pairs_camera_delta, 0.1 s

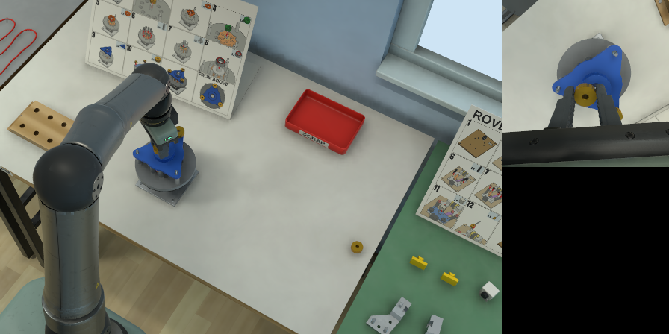R -198 -43 1549, -3 52 85, -52 -74 43, 26. Base. Camera 2303, 3 -52 -86

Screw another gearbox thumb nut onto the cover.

position x=-40 y=-10 z=+13 rotation rx=+1.1 ry=-8.9 rz=-14.4 grip=-26 | base forward=+0 left=+0 turn_left=+0.0
